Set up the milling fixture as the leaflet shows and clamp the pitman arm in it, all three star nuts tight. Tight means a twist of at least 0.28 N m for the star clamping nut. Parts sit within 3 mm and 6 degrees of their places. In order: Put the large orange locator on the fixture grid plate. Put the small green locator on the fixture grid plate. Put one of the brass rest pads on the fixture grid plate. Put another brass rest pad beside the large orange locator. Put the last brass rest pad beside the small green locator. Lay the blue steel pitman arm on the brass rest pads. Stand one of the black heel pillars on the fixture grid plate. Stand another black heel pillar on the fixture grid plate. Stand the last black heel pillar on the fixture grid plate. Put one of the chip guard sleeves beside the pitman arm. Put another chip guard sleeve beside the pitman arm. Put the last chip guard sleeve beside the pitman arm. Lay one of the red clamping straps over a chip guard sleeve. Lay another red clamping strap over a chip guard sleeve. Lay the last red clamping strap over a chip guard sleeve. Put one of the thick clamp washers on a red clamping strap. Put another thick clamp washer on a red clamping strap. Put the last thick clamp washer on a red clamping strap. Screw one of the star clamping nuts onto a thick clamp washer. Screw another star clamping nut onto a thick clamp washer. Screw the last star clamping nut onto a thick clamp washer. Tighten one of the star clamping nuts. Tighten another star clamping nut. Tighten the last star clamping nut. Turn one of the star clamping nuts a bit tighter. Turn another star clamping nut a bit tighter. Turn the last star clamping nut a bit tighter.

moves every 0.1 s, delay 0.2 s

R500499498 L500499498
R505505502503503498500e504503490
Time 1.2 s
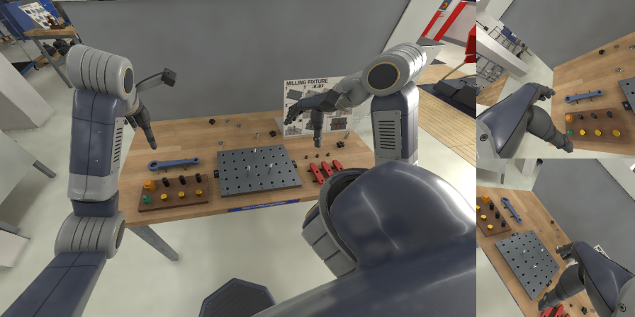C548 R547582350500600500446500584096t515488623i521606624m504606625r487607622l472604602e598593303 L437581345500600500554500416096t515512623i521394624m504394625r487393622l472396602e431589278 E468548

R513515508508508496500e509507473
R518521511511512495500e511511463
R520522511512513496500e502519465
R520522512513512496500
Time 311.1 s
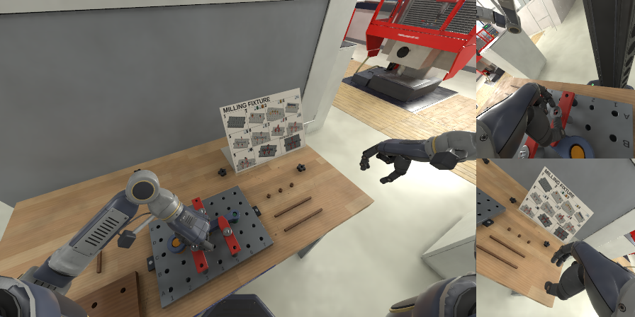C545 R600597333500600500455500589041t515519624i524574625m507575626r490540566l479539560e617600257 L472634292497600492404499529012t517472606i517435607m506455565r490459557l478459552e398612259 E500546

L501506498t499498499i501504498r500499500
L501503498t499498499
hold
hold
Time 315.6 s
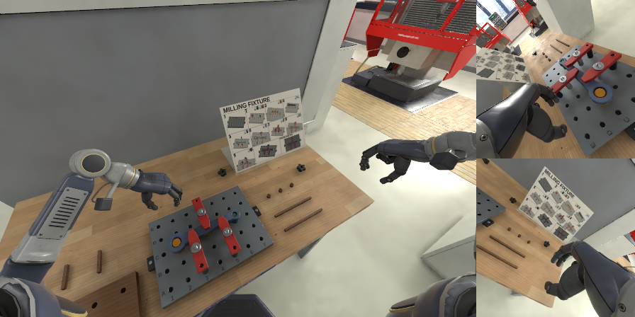C545 R600597332500600500455500589041t515519624i524574625m507575626r490540566l479539560e617600257 L439628325498600495409496459049t515484624i523421625m506420625r490460565l479461559e392607254 E500546

L472505527501482501500m500499500
L471505528501482501500i500499500
L472506528502482501500
L471506528502482501500
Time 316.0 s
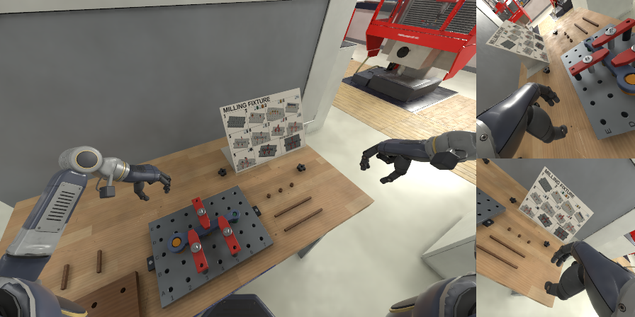C545 R600597332500600500455500589041t515519624i524574625m507575626r490540566l479539560e618599257 L426630337498600495423495436051t515486624i524420625m506420625r490460566l479461560e391606255 E500546

L470505527502482501500
L471505526502482501500
L471505526502482500500e499495508
L471506526502482500500e499494510
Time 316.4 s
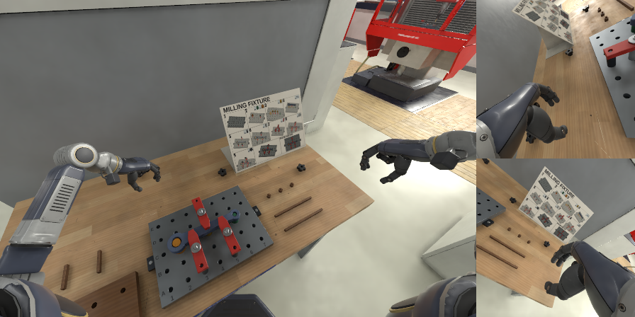C545 R600597332500600500455500589041t515519624i524574625m507575626r490540566l479539560e618599257 L413633349498600497444496417051t515486624i524420625m506420625r490460566l479461560e392605258 E500546

L472506527502482501500e500494512
L472506527502482501500
L472505527501482500500
L472505527501482500500
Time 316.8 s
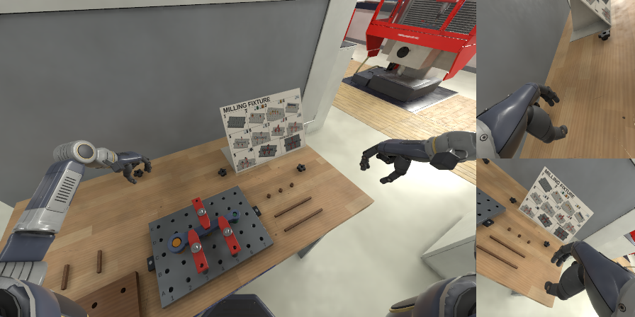C545 R600597332500600500455500589041t515519624i524574625m507575626r490540566l479539560e618600257 L400636361499600498468498405051t515486624i524420625m506420625r490460566l479461560e391602263 E500546

L473505526502482500500
L479511520502486501500
L487515513501491501500
L495511506501495500500
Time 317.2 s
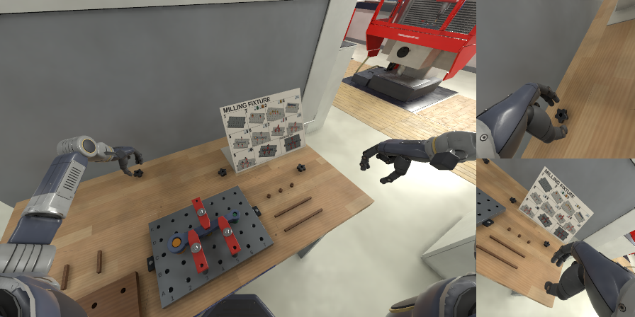C545 R600597332500600500455500589041t515519624i524574625m507575626r490540566l479539560e618600256 L389639372500600499493499400051t515486624i524420625m506420625r490460566l479461560e393600270 E500546

hold
hold
L500499498
hold
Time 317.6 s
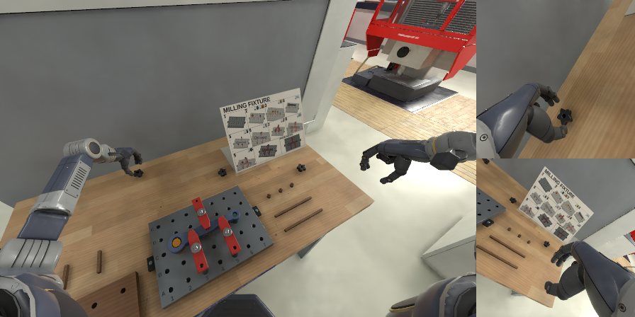C545 R600597332500600500455500589041t515519624i524574625m507575626r490540566l479539560e618600256 L388642374500600500497500400051t515486624i524420625m506420625r490460566l479461560e394600271 E500546

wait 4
L501499499
hold
hold
L500499499
hold
hold
hold
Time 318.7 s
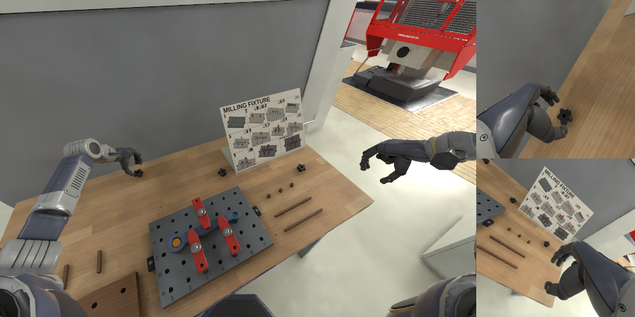C545 R600597332500600500455500589041t515519624i524574625m507575626r490540566l479539560e618600256 L388642374500600500497500400051t515486624i524420625m506420625r490460566l479461560e394600271 E500546

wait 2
L500507500
L501514501
L501515500
L500511500
L500510500
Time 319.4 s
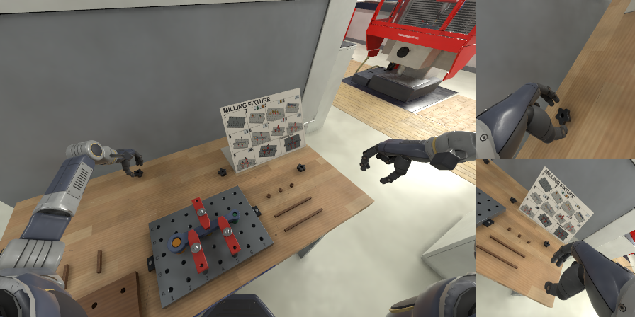C545 R600597332500600500455500589041t515519624i524574625m507575626r490540566l479539560e618600256 L388646374500600500497500400051t515486624i524420625m506420625r490460566l479461560e395602272 E500546

L501508500e500499502
L500504499
L499501498500499500500
hold
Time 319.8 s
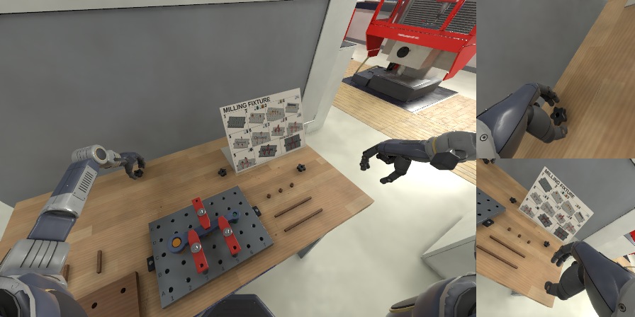C545 R600597332500600500455500589041t515519624i524574625m507575626r490540566l479539560e618600256 L388650375500600500497500400051t515486624i524420625m506420625r490460566l479461560e395602272 E500546

hold
Lt500496500i500504500m500504500
Lt500495500i500505500m500505500
Li500505500m500505500
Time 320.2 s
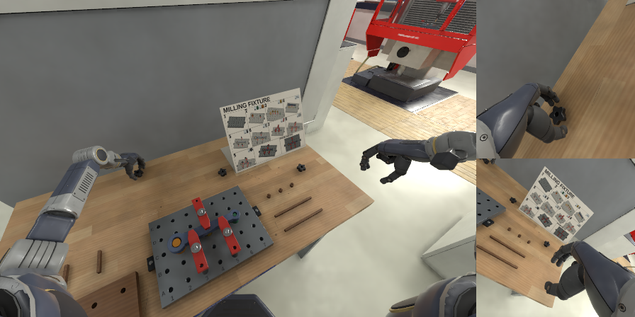C545 R600597332500600500455500589041t515519624i524574625m507575626r490540566l479539560e618600256 L388651374500600500498500400049t515485624i524421625m506421625r490460566l479461560e395602271 E500546

Lt500496500i500505500m500505500
Lt500496500i500505500m500505500
Li500505500m500505500
Lt499496500i500505500m500505500
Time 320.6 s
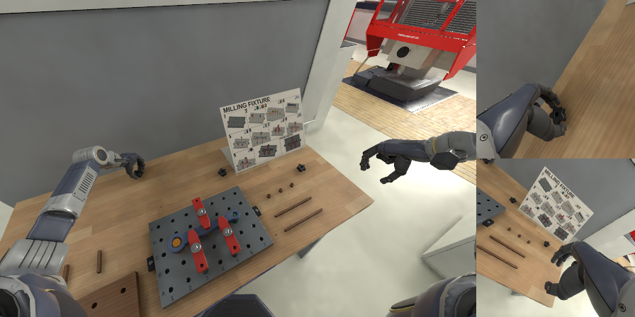C545 R600597332500600500455500589041t515519624i524574625m507575626r490540566l479539560e618600256 L388651374500600500498500400037t516480624i524428625m506428625r490460566l479461560e395602271 E500546

Lt499496500i500506500m500505500
Lt500496500i500506500m500505500
Lt500501500i500506500m500501500
Lt500498500i500501500m500501500
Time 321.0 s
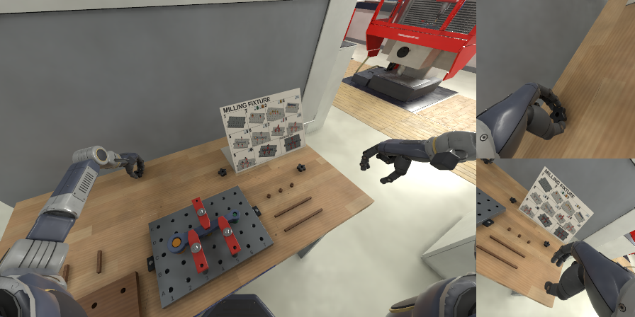C545 R600597332500600500455500589041t515519624i524574625m507575626r490540566l479539560e618600256 L388651374500600500498500400028t515477625i524434626m506432626r490460566l479461560e395602271 E500546

Lt501491498i499502499m500504498r500500499l500500499
Lt501484496i499504498m500507497r500500497l500500497
Lt501486497i499505498m500506498l501500497
Li499506498m500507498r500500497
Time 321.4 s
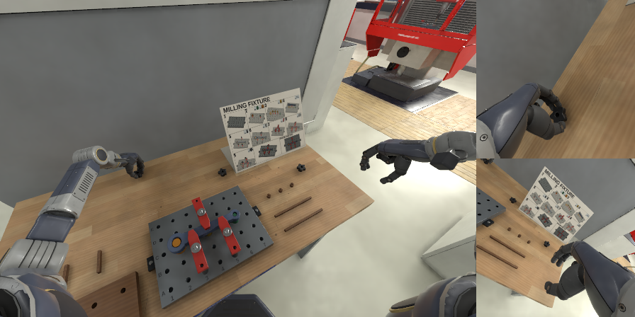C545 R600597332500600500455500589041t515519624i524574625m507575626r490540566l479539560e618600256 L388651374500600500498500400026t515475624i524435625m506433625r490460565l479461559e395602271 E500546

L500497499r500500497l501499498
L501490498l500500498
L504482496r500500497l500500498
L515481488500502500500r500500497l500500498
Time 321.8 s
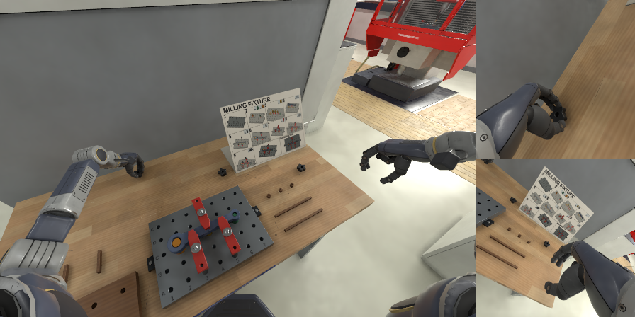C545 R600597332500600500455500589041t515519624i524574625m507575626r490540566l479539560e618600256 L388649374500600500498500400025t515475624i524436625m506433625r490460561l479460555e395602271 E500546

L527484479500503500500
L537486473500503500500t500487497r500499497l500499498
L541486471500504500500t500485496i499507498m500508497l500499498e500511481
L543487471499504500500t500484496m500509497e501509484
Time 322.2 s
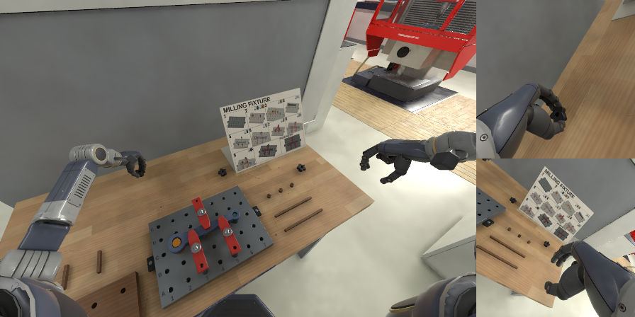C545 R600597332500600500455500589041t515519624i524574625m507575626r490540566l479539560e618600256 L399642367499600500495500400025t515475624i524436625m506433625r490460558l479460553e394605264 E500546

L544488472499504500500t501483495i499508498r499499499l500499499e503509488
L543488472499504499500l500499499e505509489
L541487470499504499500r500499499e505508491
L541487470499505500500e505507493
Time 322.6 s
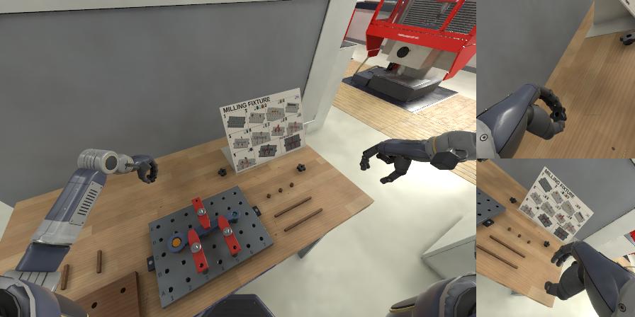C545 R600597332500600500455500589041t515519624i524574625m507575626r490540566l479539560e618600257 L418636355499600500489500401024t515474624i524437625m506433625r490458557l478458551e396610258 E500546

L541488470500505500500e505507495
L541489470500504500500e505506497
L541490470499504499500
L540489471499504499500
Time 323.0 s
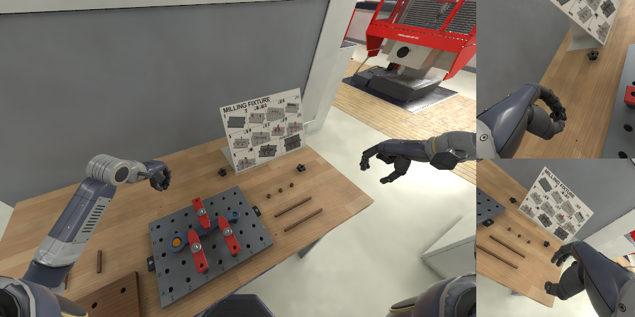C545 R600597332500600500455500589041t515519624i524574625m507575626r490540566l479539560e617600257 L436631343499600500482500402024t515474624i524437625m506433625r490458556l478458551e398613254 E500546

L540488472499504500500
L540487471499504500500
L539486471500504500500e504499516
L536487472500504500500t501484496m499510496r499499500
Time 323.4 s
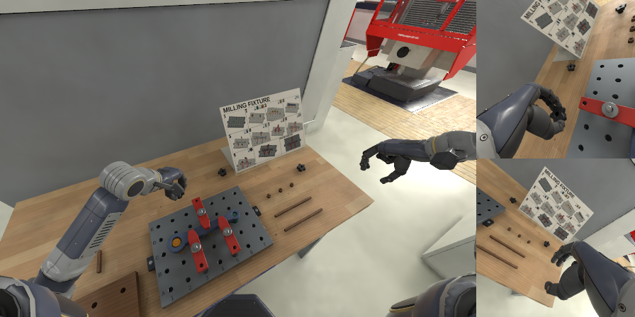C545 R600597332500600500455500589041t515519624i524574625m507575626r490540566l479539560e617600257 L454626330499600500477499403024t515474624i524437625m506433625r490458556l478458551e401615257 E500546

L532489475500504500500
L526497481
L518504487499501499500
L509505493499501499500t501486497i498506499m501508497
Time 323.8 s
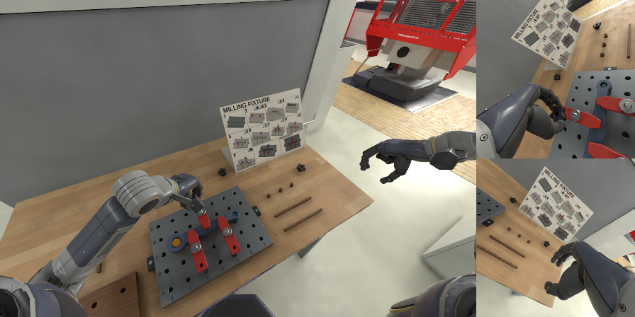C545 R600597332500600500455500589041t515519624i524574625m507575626r490540566l479539560e617600257 L468622321499600500472500404024t515474624i524437625m505433625r490457556l478458551e404615265 E500546

Lt501489498i499504499m501507498
hold
hold
hold
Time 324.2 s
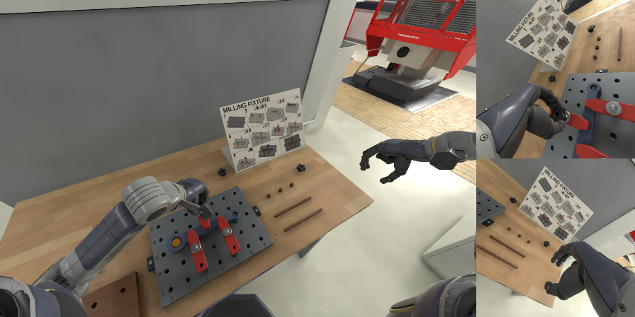C545 R600597332500600500455500589041t515519624i524574625m507575626r490540566l479539560e617600257 L471623319500600500471500404025t515475624i524437625m506433625r490457556l478458551e405616265 E500546

hold
hold
L499500499
hold
L499500499
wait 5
L500500500
L500502501501500500500
L500503501
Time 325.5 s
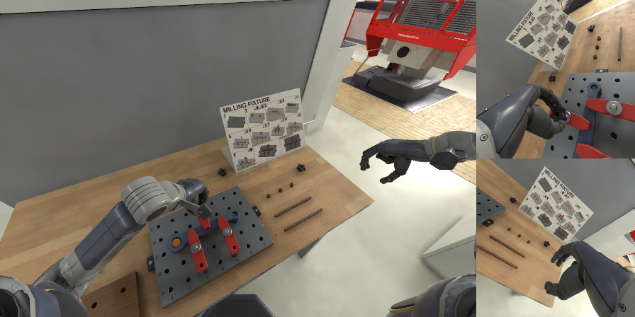C545 R600597332500600500455500589041t515519624i524574625m507575626r490540566l479539560e617600257 L471624319500600499471499404025t515475624i524437625m506433625r490457556l478458551e405616265 E500546

L500503500
L499503500
L498503500
L499504499
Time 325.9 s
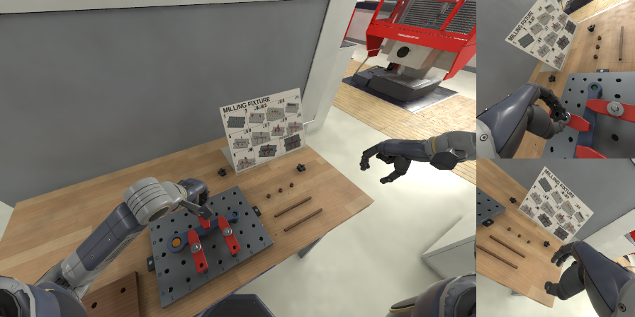C545 R600597332500600500455500589041t515519624i524574625m507575626r490540566l479539560e617600257 L471625320500600500471500404025t515475624i524437625m506433625r490457556l478458551e406617263 E500546

L499505498500503500500
L500503498500518500500e487493491
L500501498500534500500
L500501498500542500500t502486497i498505499m500508497
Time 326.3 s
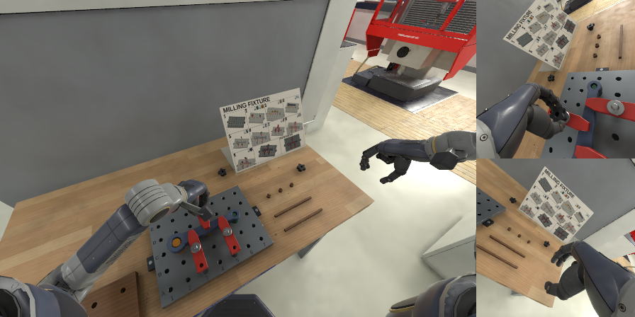C545 R600597332500600500455500589041t515519624i524574625m507575626r490540566l479539560e617600257 L470627320500600500466500406025t515475624i524437625m506433625r490457556l478458551e403616260 E500546

L501501498500544499500t502485496i498506498m500509496
L500501498500544499500t502483495i498507498m500510496
L500501497500544499500t501483495
L500501497500544500500m500509497
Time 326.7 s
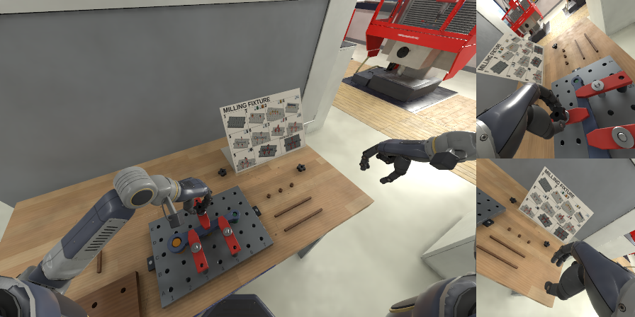C545 R600597333500600500455500589041t515519624i524574625m507575626r490540566l479539560e617600257 L471627320500600500418500443024t515474624i524437625m506433625r490457556l478458551e396608261 E500546

L500501498500541500500
L500501498500525500500
L500501498500509500500
hold
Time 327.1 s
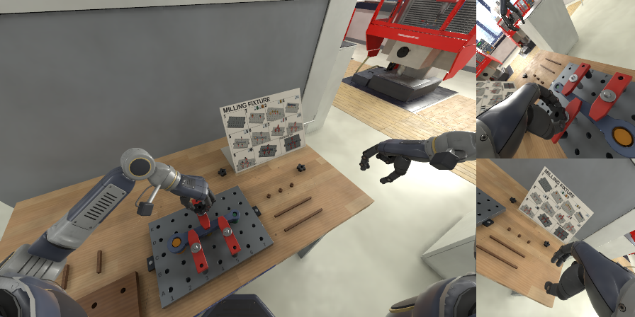C545 R600597332500600500455500589041t515519624i524574625m507575626r490540566l479539560e617600257 L471627319500600501400500500024t516474624i524437625m506434625r490457556l478458551e395603271 E500546

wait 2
Lt500487497i499505499m500507498
L500500498t500496499i500502499m500502499
Lt500501500i500499500m500499500
L500499498t500502500i500498500m500498500
L500498499t500503500i500496500m500497500
L500496499t500504500i500495500m500496500
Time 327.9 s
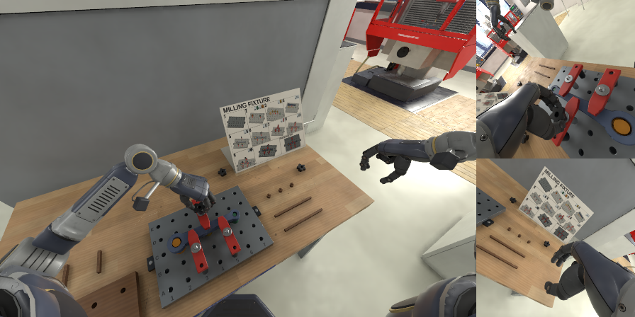C545 R600597332500600500455500589041t515519624i524574625m507575626r490540566l479539560e617600257 L471627319500600501400500503027t516476624i524436625m505433625r490457556l478458551e395602271 E500546

L500487500500499500500t500511500i500486500m501488500r500501502l500502504
L501480501500497500500t500509500m501490500r500502506l500501503
L502486508500491500500t500505500i500491500r500501504l501502506e498491508
L503495515500485500500l501500503e499495505
